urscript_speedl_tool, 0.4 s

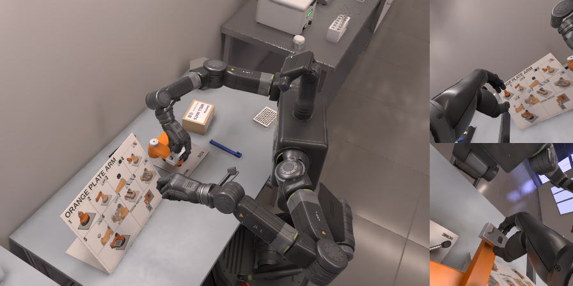R -60 1208 1082, -10 98 -18, 85 -1 -53, 32, tips 15 22 124, 23 68 125, 6 69 125, -11 43 56, -22 42 51. L -69 1051 776, -49 85 21, 78 53 -33, 30, tips 15 -24 124, 24 -69 126, 6 -69 125, -10 -40 66, -22 -40 59. Base. Camera 1423, 5 73 69, 100 -7 0

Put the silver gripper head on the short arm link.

speedl(in_tool([0.004, 0.002, 0.022, 0.00, 0.00, -0.01]), a=5) # right
rq_move(210) # right
set_thumb([0.000, 0.000, 0.000]) # right
set_index([0.000, 0.000, 0.000]) # right
set_middle([0.000, 0.000, 0.000]) # right
set_ring([0.000, 0.000, 0.000]) # right
set_little([0.000, 0.000, 0.000]) # right
speedl(in_tool([0.001, 0.001, -0.002, 0.00, 0.00, 0.00]), a=5) # left
rq_move(176) # left
set_thumb([0.000, 0.000, 0.000]) # left
set_index([0.000, 0.000, 0.000]) # left
set_middle([0.000, 0.000, 0.000]) # left
set_ring([0.000, 0.000, 0.000]) # left
set_little([0.000, 0.000, 0.000]) # left
set_base([0.000, 0.000, 0.000])
